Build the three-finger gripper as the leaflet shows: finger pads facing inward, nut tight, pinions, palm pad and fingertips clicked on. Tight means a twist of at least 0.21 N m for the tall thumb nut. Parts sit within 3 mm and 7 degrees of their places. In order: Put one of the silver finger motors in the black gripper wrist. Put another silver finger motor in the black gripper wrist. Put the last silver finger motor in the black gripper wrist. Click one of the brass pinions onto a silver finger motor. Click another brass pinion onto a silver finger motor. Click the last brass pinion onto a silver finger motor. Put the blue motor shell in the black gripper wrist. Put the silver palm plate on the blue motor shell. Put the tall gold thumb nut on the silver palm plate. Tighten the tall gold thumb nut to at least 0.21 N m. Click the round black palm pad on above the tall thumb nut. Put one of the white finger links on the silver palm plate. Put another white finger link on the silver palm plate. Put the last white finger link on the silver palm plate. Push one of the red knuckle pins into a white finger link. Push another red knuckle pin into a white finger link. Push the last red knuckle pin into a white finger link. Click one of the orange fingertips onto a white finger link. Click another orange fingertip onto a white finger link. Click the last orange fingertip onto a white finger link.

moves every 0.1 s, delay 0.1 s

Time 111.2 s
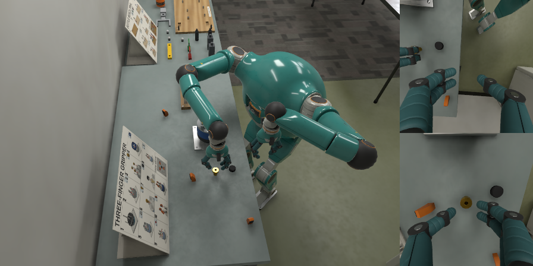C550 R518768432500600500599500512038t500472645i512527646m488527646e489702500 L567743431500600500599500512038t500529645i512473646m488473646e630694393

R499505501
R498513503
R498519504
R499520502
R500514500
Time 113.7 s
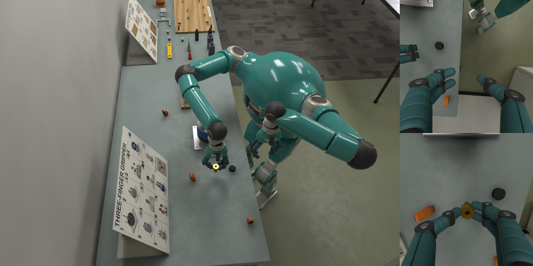C550 R517770433500600500599500512018t500482645i512516646m488518646e488702501 L567743431500600500599500512039t500529645i512472647m488472646e630694393

R497469527500474500500
R497472534501468500500
R497476536501466500500e485487527
R496476536501466499500e486488528
R496475536501465499500e487490528
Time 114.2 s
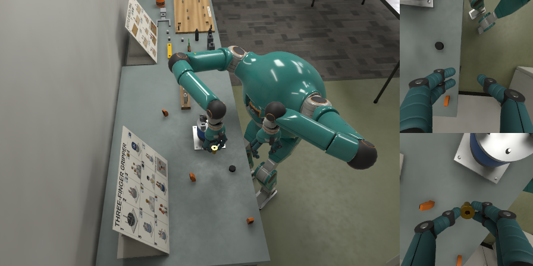C550 R516756448499600501582500557018t500482645i512517646m488518646e481696512 L567743431500600500599500512039t500529645i512472647m488472646e630694393

R496476537501465500500e488492528
R497476536501465500500e490493527
R497477536501466500500e491494528 L500500500
R496476536501466500500e491494530
R496475537501465501500e493494529
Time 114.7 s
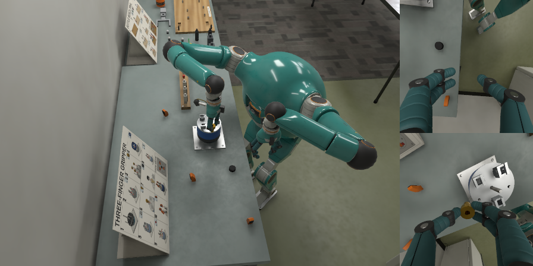C550 R514743468498600501530500595018t500482645i512516646m488518646e474691529 L567743431500600500599500512039t500529645i512472647m488472646e630694393

R497481535501466501500e493498527
R497490533501468500500e493503525
R497497524501477500500e494504520
R498500511501490500500e498501509
hold
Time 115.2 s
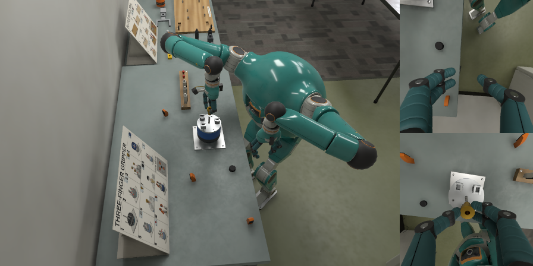C550 R512735486496600500471499596018t500482645i512516646m488518646e470691543 L567743431500600500599500512039t500529645i512472647m488472646e630694393

hold
R501500499500500500500
R500503499500500499500
R499508497501500498500
R498510497
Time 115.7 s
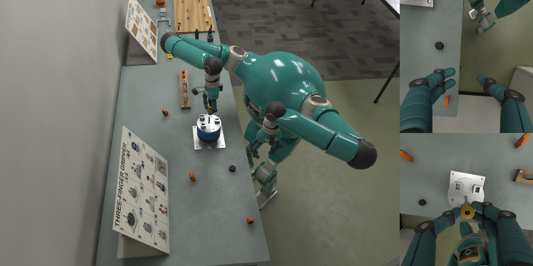C550 R513736486497600501471498596018t500482645i512516646m488518646e470691543 L567743431500600500599500512039t500529645i512472647m488472646e630694393

R499509498
R500506500
hold
hold
hold
R500507500
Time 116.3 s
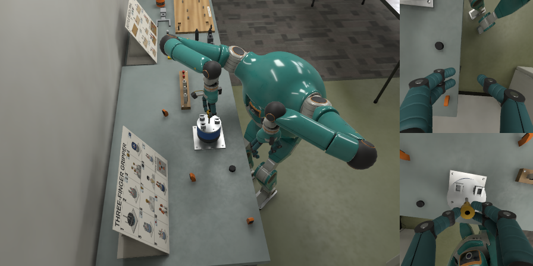C550 R512740485498600502471498596018t500482645i512516646m488518646e469693543 L567743431500600500599500512039t500529645i512472647m488472646e630694393

R500514500
R500517500
R501516500
R501513500
R500509499
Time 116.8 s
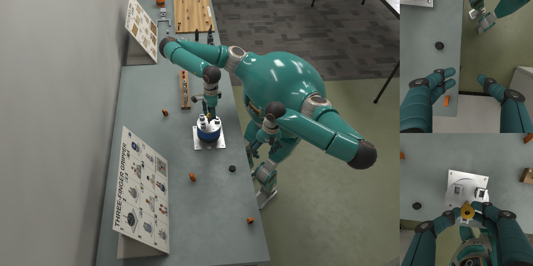C550 R512746485498600502471498596018t500482645i512517646m488518646e468697542 L567743431500600500599500512039t500529645i512472647m488472646e630694393

hold
R501501500
hold
hold
R500501501499500499500
R499501502498504498500
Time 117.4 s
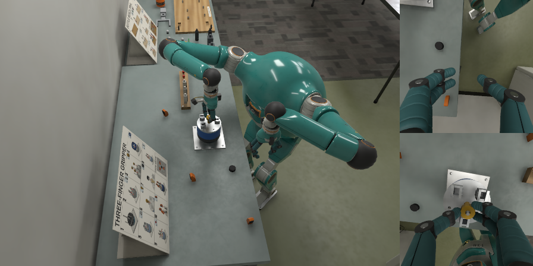C550 R512749485498600502471498596018t500483644i512517646m488518646e468698542 L567743431500600500599500512039t500529645i512472647m488472646e630694393

R499501502499524498500e500496509
R500501501500545499500
R500501501501555500500i500486495m500484494e503489504
R500501501501558501500
R501501501501558501500
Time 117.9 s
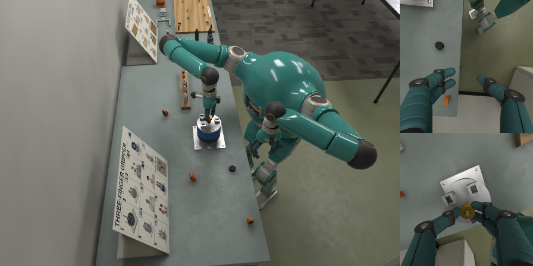C550 R512749485500600500536500593017t500482644i512517646m488517646e468695546 L567743431500600500599500512039t500529645i512472647m488472646e630694393

R501501501501558500500e504490503
R501501500500557500500
R501501500500557501500
R501501500501558500500e504490502
R501501499501558500500
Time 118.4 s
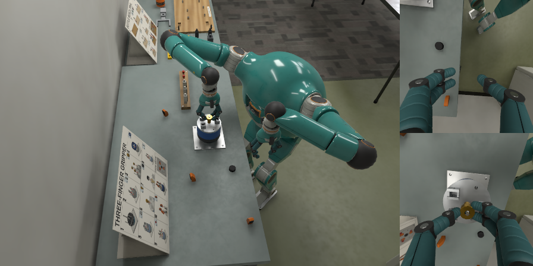C550 R512749486500600500599500513017t500482644i512516646m488517646e470691547 L567743431500600500599500512039t500529645i512472647m488472646e630694393

R501501499500558501500t500519492
R501501499500557501500e505489502
R500501499500558500500
R500501499500558500500
R500501498500558501500e505489501
